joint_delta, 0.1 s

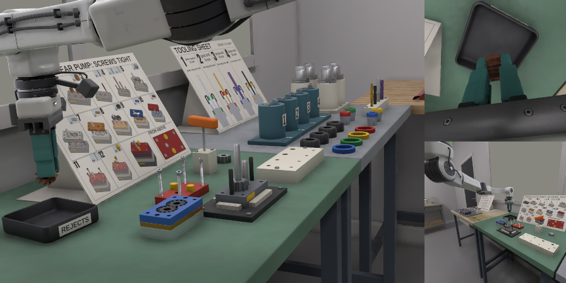R joints -10 75 74 37 -68 -87 -32, 976 -137 947, 0 0 -100, -13 99 0, 17. Torso joints 489. Base. Camera 612 724 1169, 10 -97 -21, -99 -8 -6

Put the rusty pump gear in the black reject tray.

R501500503498497502501483 T495 B500500500
